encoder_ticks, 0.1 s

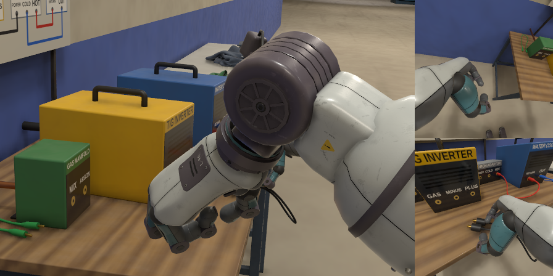R joints -25 22 28 123 25 -49 58, 414 -504 851, 46 34 -82, 60 -80 1, 19, tips 24 31 133, 25 85 135, 8 54 93. L joints 22 53 0 116 77 -88 50, 542 320 1088, -28 -61 -74, -91 -7 40, 13, tips 24 -35 133, 26 -82 135, 9 -55 93. Torso joints 560. Base. Camera 567 975 1382, -2 -96 -27, -100 1 5
1767,2297,2366,3449,2337,1493,2710,19,24,31,133,25,85,135,8,54,93,2303,2649,2044,3369,2927,1043,2620,13,24,-35,133,26,-82,135,9,-55,93,560,0,0,2048

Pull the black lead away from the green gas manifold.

1755,2309,2361,3435,2355,1519,2704,19,24,31,133,25,85,135,8,53,93,2305,2650,2045,3370,2928,1043,2620,13,24,-35,133,26,-82,136,9,-55,93,559,0,0,2048
